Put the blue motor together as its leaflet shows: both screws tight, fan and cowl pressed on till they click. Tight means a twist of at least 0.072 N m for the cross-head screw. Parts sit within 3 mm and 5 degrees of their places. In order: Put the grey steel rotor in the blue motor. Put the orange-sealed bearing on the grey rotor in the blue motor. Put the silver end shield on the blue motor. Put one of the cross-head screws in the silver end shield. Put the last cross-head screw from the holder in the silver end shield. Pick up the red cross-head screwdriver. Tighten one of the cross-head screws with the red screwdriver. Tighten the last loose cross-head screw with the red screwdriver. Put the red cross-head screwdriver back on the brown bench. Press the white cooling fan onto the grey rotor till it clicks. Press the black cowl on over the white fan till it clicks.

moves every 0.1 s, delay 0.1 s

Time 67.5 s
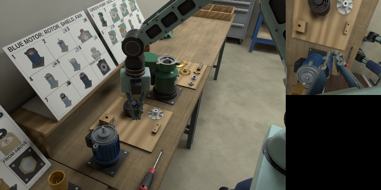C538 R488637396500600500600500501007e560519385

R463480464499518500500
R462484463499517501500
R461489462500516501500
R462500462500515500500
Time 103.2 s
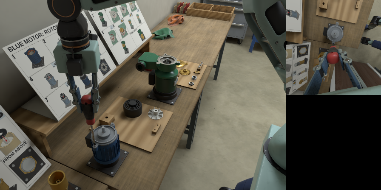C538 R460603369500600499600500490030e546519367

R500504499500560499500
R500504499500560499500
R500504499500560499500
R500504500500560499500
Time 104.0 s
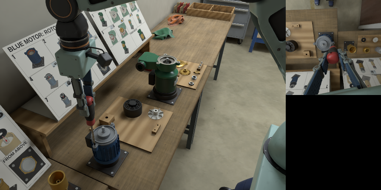C538 R459603368499600500458500409030e545517356

R500504500499561500500
R500504500499561500500
R499504500499560499500
R499504500499560499500
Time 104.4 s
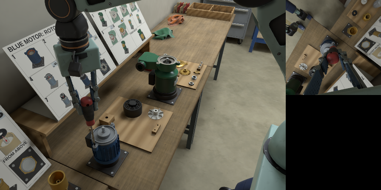C538 R459603369500600500406500467030e544517352

R500504500499560500500
R501504499500561500500
R500504499500560500500
R500504500499560500500
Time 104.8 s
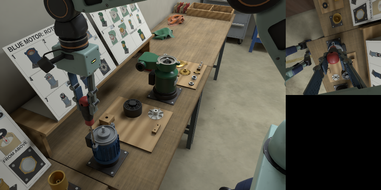C538 R459603369500600500415500553030e543518347

R500504500499560500500
R500504500500561500500
R500504499500557500500
R500504500500535500500
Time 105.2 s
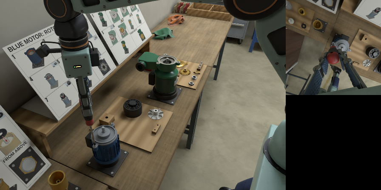C538 R459603369500600500487500599030e541518343

R500504500500514500500
hold
hold
R500498499
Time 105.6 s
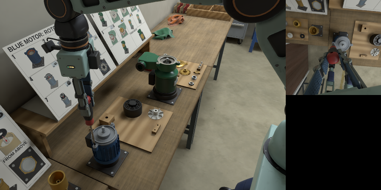C538 R459603369500600500509500600030e541519341

R500492499500496500500
R500492499500475500500
R500496500500452500500
R499500501500442499500
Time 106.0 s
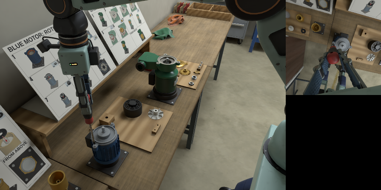C538 R459601368500600500483500598030e542518342

R499500500501442500500
R500500500500442500500
R500499499500440500500
R500500500500440500500
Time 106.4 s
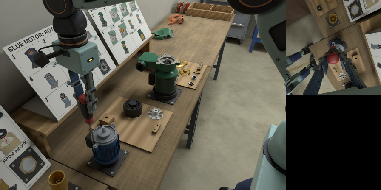C538 R459601369500600500413500549030e543517346

R500500500500441500500
R501500499500440500500
R500500499501440500500
R500500500501440500500
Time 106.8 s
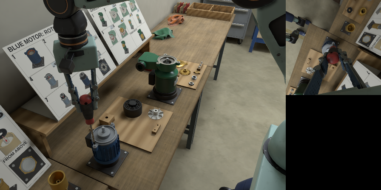C538 R459601368500600499407500462030e544517351

R501500500500440499500
R501500500500441499500
R501500500500441500500
R501500500500441500500
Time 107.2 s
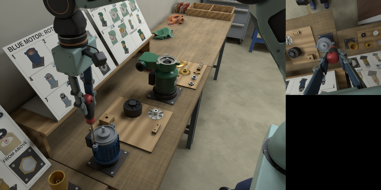C538 R459601368500600499483499401030e545517356

R501500501501441500500
R500500501501441500500
R500500500500440500500e502503515
R500500500500440500500
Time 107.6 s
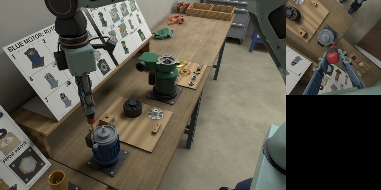C538 R459601368500600500558500419030e546517360

R500500501500441500500
R500500500501441500500
R500500501501440500500
R500501501500440500500
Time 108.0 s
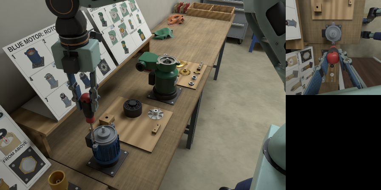C538 R459601369500600500600500494030e547519366

R500500501500440500500
R500500500500441500500
R500500500501441500500
R499501500501441500500
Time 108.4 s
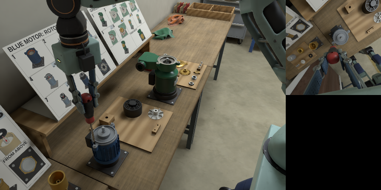C538 R459601369500600499566500575030e547521371

R499500500500444500500
R500500501500465500500
hold
R500500499
